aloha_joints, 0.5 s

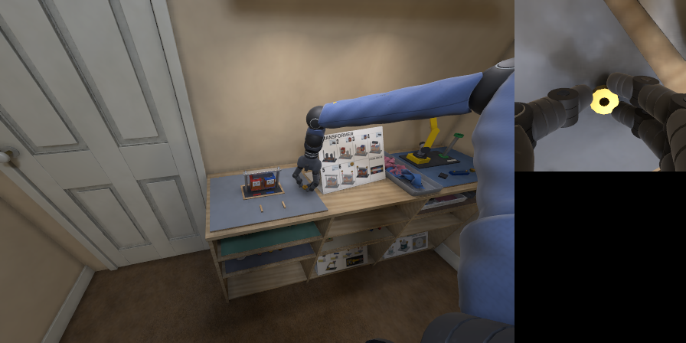R joints 117 50 -130 104 -68 11 -87, 748 -404 48, 0 0 -100, -67 -74 0, 14, tips 0 -18 176, 15 15 177, -15 22 178. Torso joints 598. Camera 142 -26 629, 79 -17 -59, -21 -98 0
[2.045, 0.873, -2.267, 1.820, -1.188, 0.199, -1.519, 0.09, 0.000, -0.018, 0.176, 0.015, 0.015, 0.177, -0.015, 0.022, 0.178, 0.598]

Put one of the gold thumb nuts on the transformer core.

[2.175, 0.755, -2.290, 1.802, -1.203, 0.348, -2.244, 0.00, 0.000, 0.004, 0.166, 0.015, 0.001, 0.172, -0.015, 0.001, 0.170, 0.599]
